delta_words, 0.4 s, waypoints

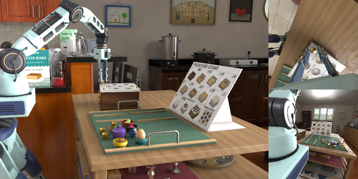R -194 226 1669, 0 100 0, 50 0 87, 33. Base. Camera 376, 0 17 98, 100 -1 0

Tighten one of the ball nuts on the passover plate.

R up 1 ccw 50 B500500500
